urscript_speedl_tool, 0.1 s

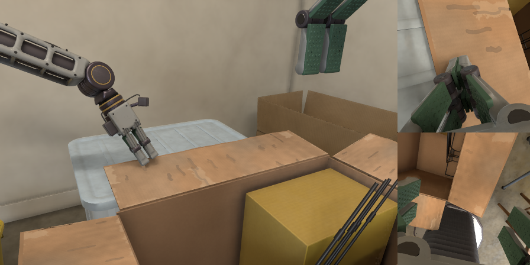R 149 49 237, 0 100 0, 46 0 -89, 112. L -130 345 693, 53 84 -10, 43 -37 -83, 0. Camera 881, 1 37 93, 100 -2 0

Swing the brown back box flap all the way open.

speedl(in_tool([0.000, 0.000, 0.000, 0.00, 0.00, 0.00]), a=5) # right
rq_move(0) # right
speedl(in_tool([-0.006, -0.017, 0.027, 0.00, 0.00, 0.00]), a=5) # left
rq_move(255) # left
